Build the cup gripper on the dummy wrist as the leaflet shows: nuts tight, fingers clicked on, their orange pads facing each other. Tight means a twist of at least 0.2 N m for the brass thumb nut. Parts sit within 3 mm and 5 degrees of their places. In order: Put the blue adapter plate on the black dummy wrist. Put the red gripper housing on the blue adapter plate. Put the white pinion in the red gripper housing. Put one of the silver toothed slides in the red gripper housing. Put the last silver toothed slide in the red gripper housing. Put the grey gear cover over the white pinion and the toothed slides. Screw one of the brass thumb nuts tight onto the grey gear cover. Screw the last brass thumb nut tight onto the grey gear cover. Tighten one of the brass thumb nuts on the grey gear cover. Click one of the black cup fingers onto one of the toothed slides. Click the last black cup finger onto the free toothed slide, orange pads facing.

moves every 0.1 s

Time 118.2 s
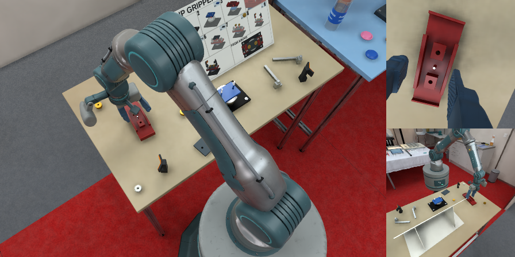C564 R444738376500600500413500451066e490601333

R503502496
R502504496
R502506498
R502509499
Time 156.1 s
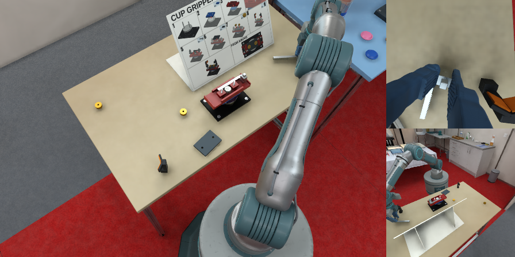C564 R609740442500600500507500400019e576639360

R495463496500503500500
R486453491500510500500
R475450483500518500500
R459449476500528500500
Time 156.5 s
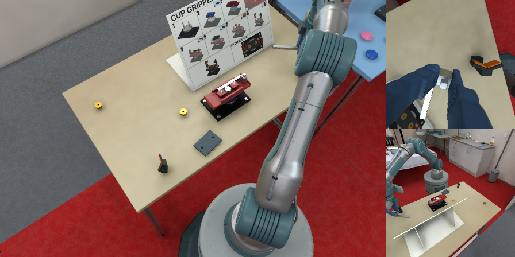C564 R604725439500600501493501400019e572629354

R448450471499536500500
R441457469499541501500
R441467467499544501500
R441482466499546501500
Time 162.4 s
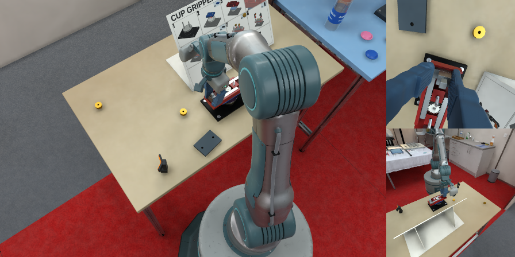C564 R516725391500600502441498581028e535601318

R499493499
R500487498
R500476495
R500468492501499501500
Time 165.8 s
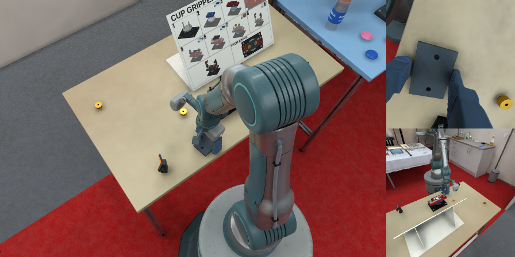C564 R509745360491599509429488569057e533599311

R501499498500500500460
R501499499500500500490
R500499499500500500490
R500499499500500500490
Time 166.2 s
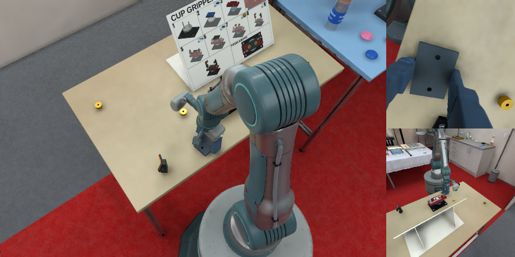C564 R509745360491599508429488569057e533599311

hold
hold
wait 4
R500493500
R501486500
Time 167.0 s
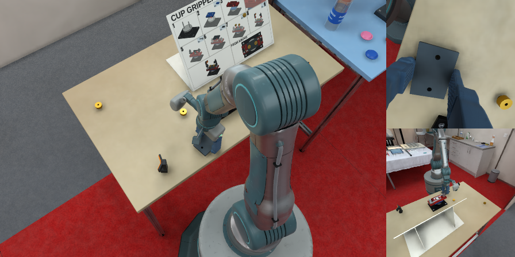C564 R509744360491599508429488569057e533599310

R505474503
R511465508500501500500
R520455517500502500500
R528451525500503500500
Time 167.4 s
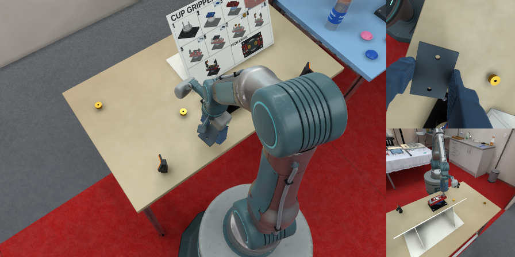C564 R514729365491599509430488571057e539596300

R534450534500504500500
R534453542500505499500
R529463550500506499500
R521475554500507499500
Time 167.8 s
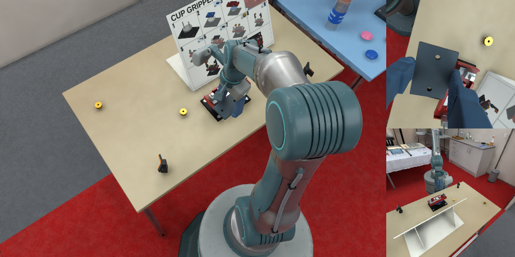C564 R526713382491599509436488575057e543595297

R512488553500506499500
R506497548501505499500
R503508539501504499500
R501516531501503500500
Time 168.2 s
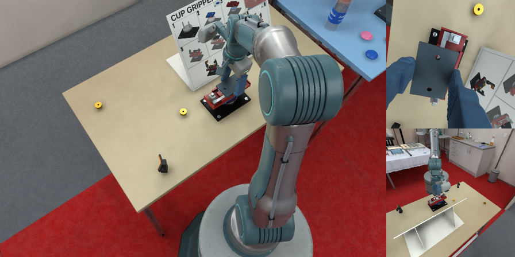C564 R529713401493599509441489580057e542599312

R499517520501502500500
R499512511
R499505503501501500500
hold
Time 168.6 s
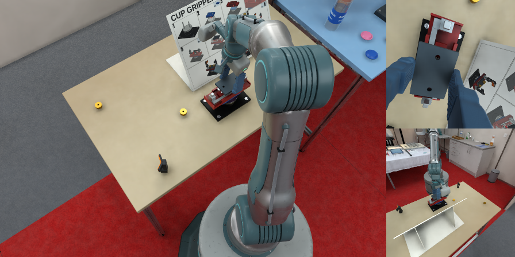C564 R529718405493599510442488581057e542601319

R500500499
hold
hold
R499500499
R497501498501500500500
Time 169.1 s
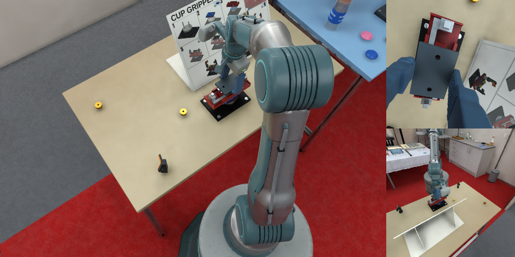C564 R529718405493599510442488581057e542601320

R496503498
R498503499
R499503500
R500504499
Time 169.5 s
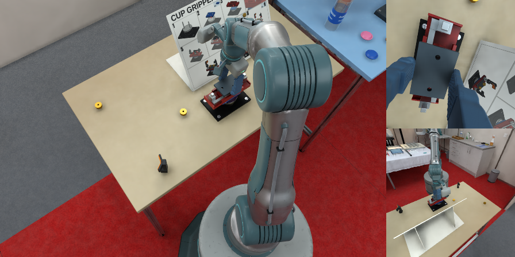C564 R528720405493599510442487581057e541602320

R500504499
R500505499
R500505499
R500505499
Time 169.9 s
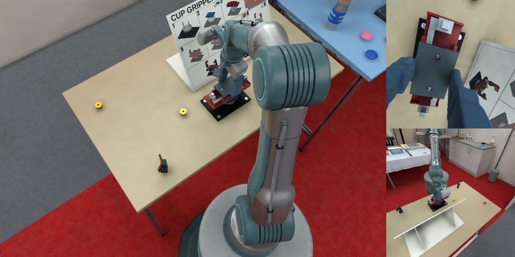C564 R528722405493599510442487581057e541602322

R500504499
R500503499
hold
R500500499
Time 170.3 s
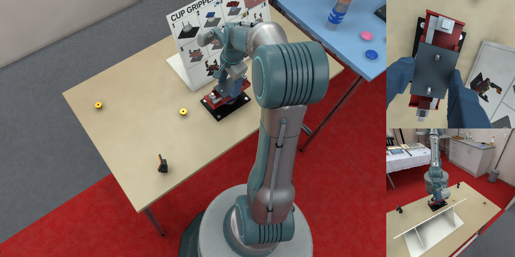C564 R528724405493599511442487581057e541603323

R501500499
hold
hold
R500500498
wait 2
R499500498500499500514
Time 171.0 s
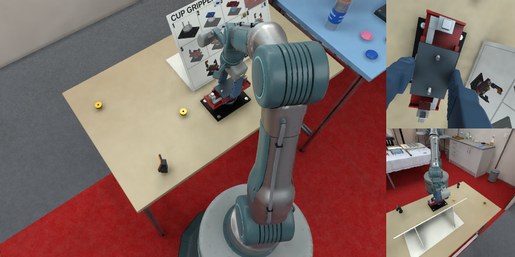C564 R528724405493599510442487581057e541603323

R499500499500499500510
hold
hold
hold
hold
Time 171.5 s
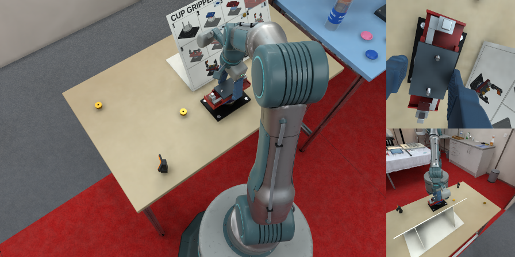C564 R528724405493599510442487580067e541603323

R499498499
R498497500
R497493500
R496487498500500499500
R488476495499499499500
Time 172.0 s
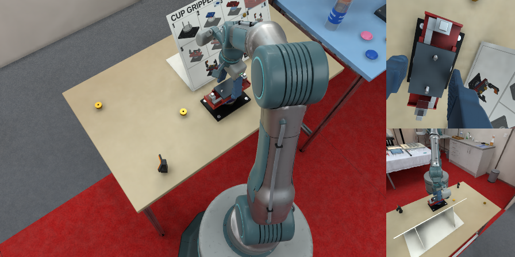C564 R527722405493599510441488580067e541602322

R478468490499497499467
R464470483498495498500
R453480477497493498500
R447496476496492497500
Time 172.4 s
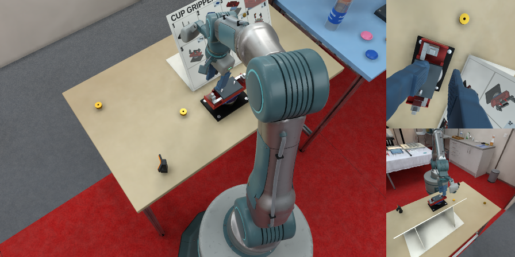C564 R514712400495600507436491577034e537600315

R448510478495492497500
R453528479496493497500
R461540482497494498500
R471545485498495499500
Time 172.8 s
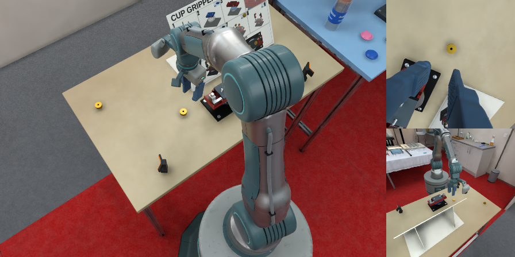C564 R497719393499600502429498571034e528603319

R479542489498496500500
R489536492
R496528495
R500518497
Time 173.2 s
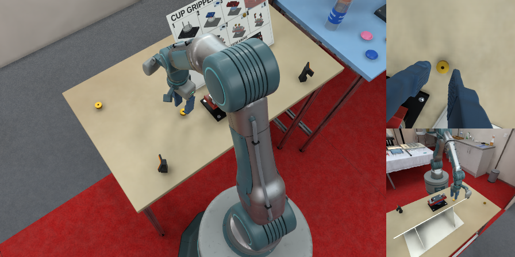C564 R489736389500600500426500568034e522607326

R501511498
R501505499
hold
hold
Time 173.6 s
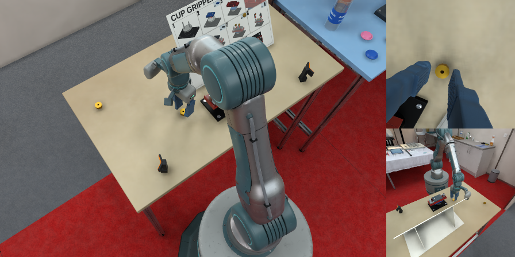C564 R489739388500600500426500568034e521608328

hold
R501501499
R501503499500501500500
R501506499
R501508499500501500500
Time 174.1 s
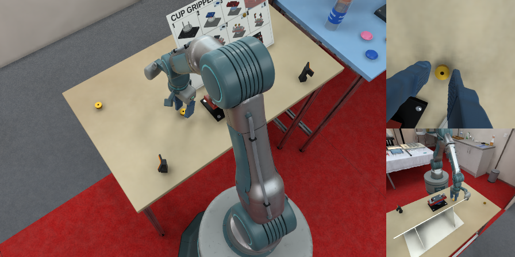C564 R489741388500600500427500568034e521609328

R501509499
R500509499
R500506499
R500504499
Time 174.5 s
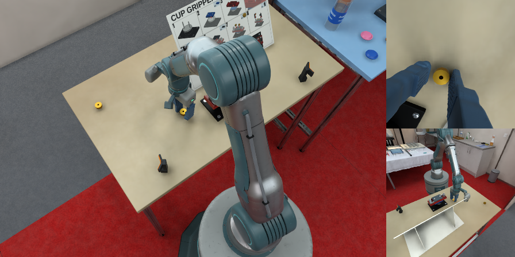C564 R489745388500600500427500569034e520610330

R501502499
R501501499500500500467
R502500499
R502500499
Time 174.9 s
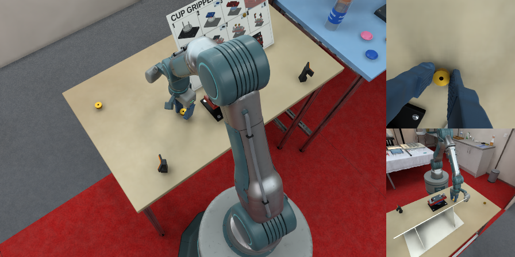C564 R490746388500600500427500569025e519611331

hold
hold
hold
R501494498
R502487498
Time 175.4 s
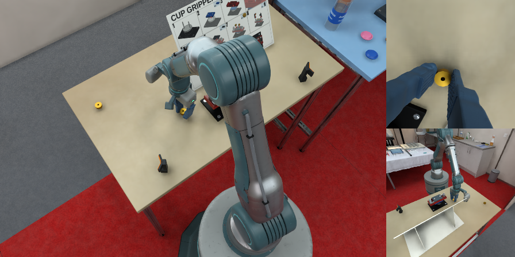C564 R490745388500600500427500569024e520610331

R503474499
R506463500
R511454502500498500500
R518451504500497500500
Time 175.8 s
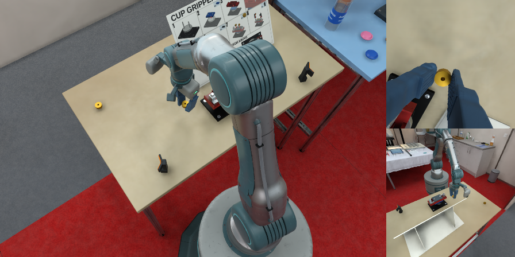C564 R493730388500600500426500567024e524605323

R527450506500495500500
R536453507500493500500
R542464510500492499500
R545477513500491499500
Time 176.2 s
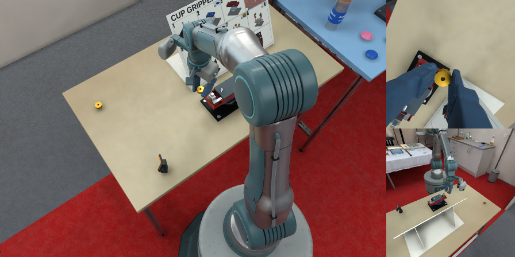C564 R507713392499600500420499560024e533600314

R541490512500491499500
R535499510500492499500
R528508507500494499500
R522514506500495499500
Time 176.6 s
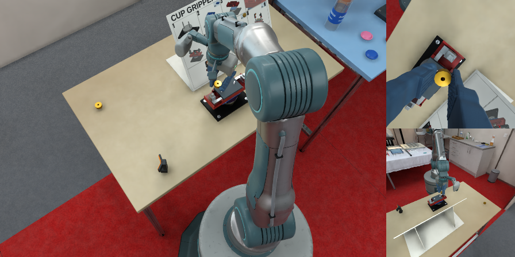C564 R519713396500600500415500552024e538600316

R516514503500496500500
R510510501
R505504499
hold
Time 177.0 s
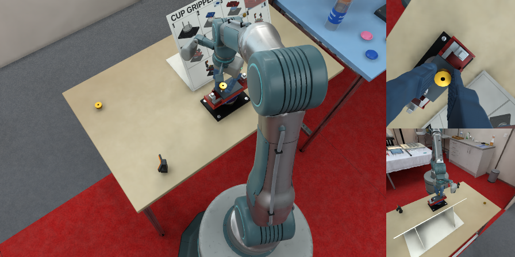C564 R524718397499600500413500549024e539601319

hold
hold
R499499499501500500500
R499500499502500500500
R499501499502500501500
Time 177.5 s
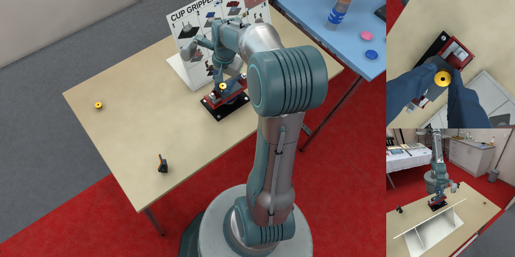C564 R524718397500600501413499549024e539601318

R500502499
R500504499
R500505498
R500505499
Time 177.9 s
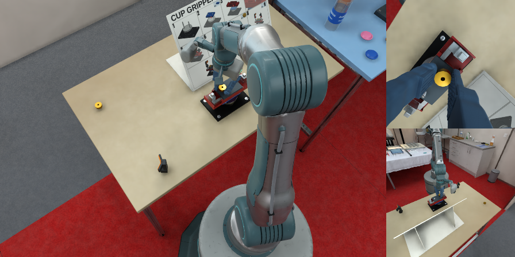C564 R524721397499600502413498549024e539601319

R500503499
R500502500
hold
hold
hold
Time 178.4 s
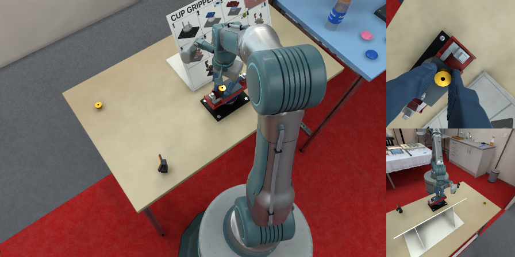C564 R524721397499600502413498549024e538601319

R501501500500508500500
R502500501500516500500
R502500501500520500500
R502500501500521500500
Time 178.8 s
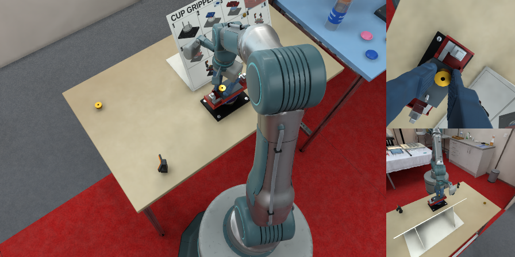C564 R524721397499600502420498561024e539602320

R502500501500521500500
R502501501500520500514
R502501501500513500504
R501500500
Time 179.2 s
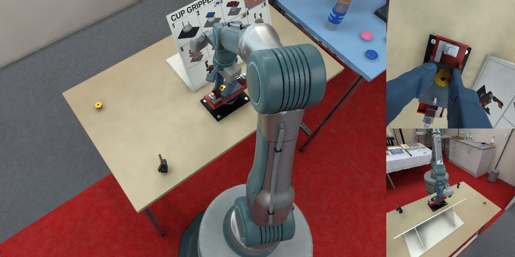C564 R525721398499600502440498580024e539602320

R501500499499501499500
R503498497498500499500
R509498500
R515498505
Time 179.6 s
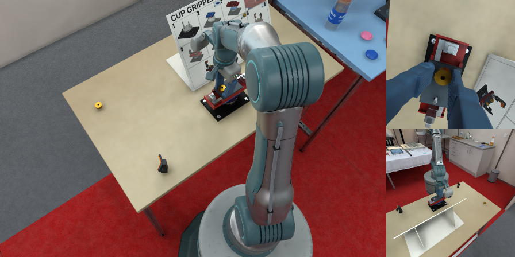C564 R525722398500600500442500581029e539602321

R510499509
R498498509
R481499498
R471500485
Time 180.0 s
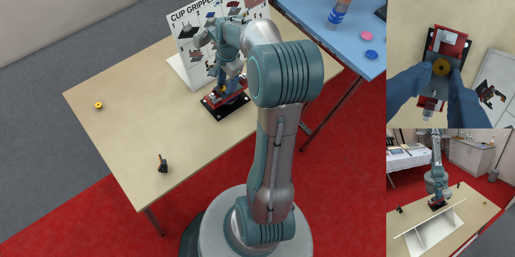C564 R526722401500600500442500581032e538603323

R478499479
R496499485
R519498501
R530498515
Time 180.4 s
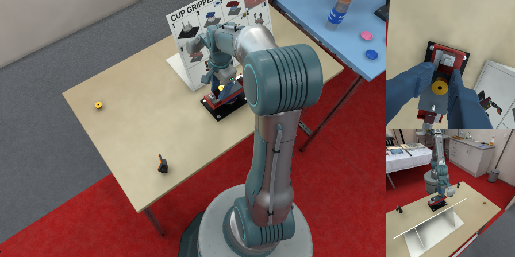C564 R522722396500600501441499581029e538602320

R523498518
R505498513
R482498498
R470498484
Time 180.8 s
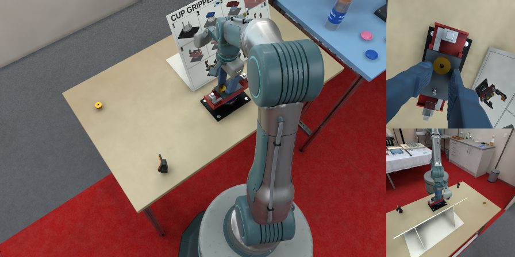C564 R526722401500600500441500581032e539603323

R478498478
R496499484
R519499500
R530499514
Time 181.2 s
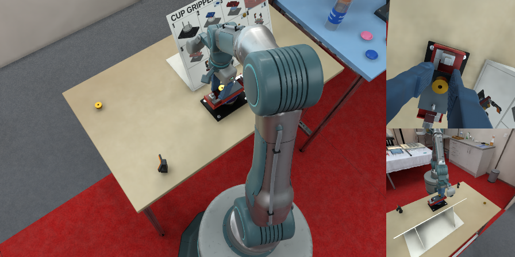C564 R523721396500600501441499581029e538602319

R524499517
R506500512
R483500498
R471501484
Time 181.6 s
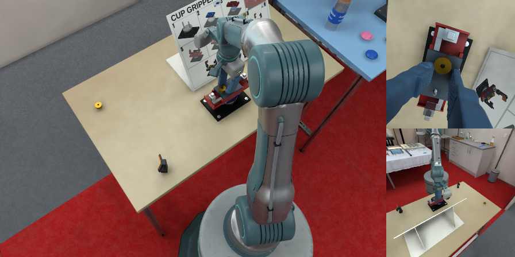C564 R528722402500600500442500581029e539603323

R478499478
R495498484
R517497500
R529498514
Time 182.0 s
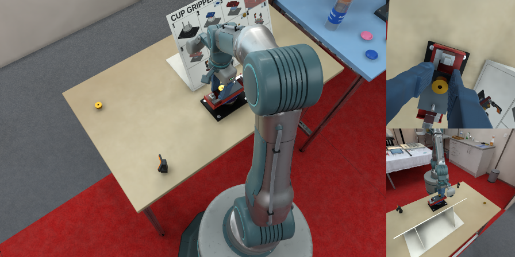C564 R523722396500600501441499581029e538602320

R523498517
R505498512
R481498498
R469498484
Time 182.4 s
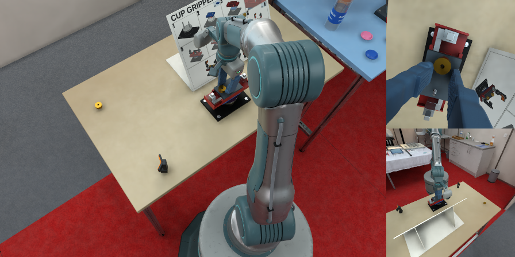C564 R526721401500600500442500581032e539603323

R478498478
R496499483
R511499496
R515498506
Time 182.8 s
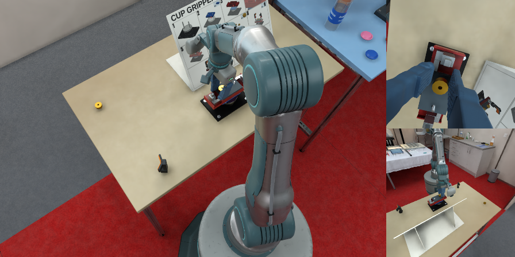C564 R521721395500600501441499581029e538601319

R514498505
R508498501
hold
hold
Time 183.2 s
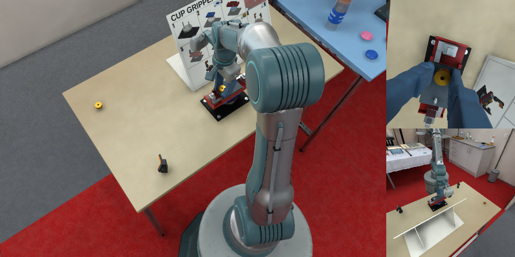C564 R524721398500600501442499581029e538602320

R508499499
R512499502
R508500507
R499500508
